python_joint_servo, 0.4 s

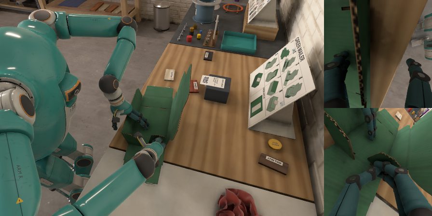R joints 32 80 -30 116 110 -37 -3, 443 -202 43, 28 74 -62, 84 13 53, 0, tips 0 0 142, 12 -1 144, -12 -1 144. L joints 104 27 -93 118 -119 76 -79, 356 -50 -5, 26 -9 -96, -91 31 -27, 126, tips 0 75 145, 12 -74 146, -12 -74 146. Torso joints 432. Base. Camera 363 -716 742, 14 70 -70, 98 -18 1
right.servo_j([0.564, 1.390, -0.520, 2.030, 1.925, -0.643, -0.050])
right.gripper.move(0.000)
right.move_thumb(0.000, 0.000, 0.142)
right.move_index(0.012, -0.001, 0.144)
right.move_middle(-0.012, -0.001, 0.144)
left.servo_j([1.816, 0.480, -1.631, 2.063, -2.081, 1.324, -1.387])
left.gripper.move(0.126)
left.move_thumb(0.000, 0.075, 0.145)
left.move_index(0.012, -0.074, 0.146)
left.move_middle(-0.012, -0.074, 0.146)
torso.move(0.432)
base.move(0.000, 0.000, 0.000)

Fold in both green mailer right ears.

right.servo_j([0.659, 1.443, -0.650, 2.146, 1.596, -0.521, 0.499])
right.move_thumb(0.000, 0.015, 0.132)
right.move_index(0.012, -0.015, 0.137)
right.move_middle(-0.012, -0.015, 0.136)
left.servo_j([1.807, 0.478, -1.631, 2.030, -2.034, 1.308, -1.428])
left.gripper.move(0.117)
left.move_thumb(0.000, 0.076, 0.146)
left.move_index(0.012, -0.065, 0.150)
left.move_middle(-0.012, -0.065, 0.150)
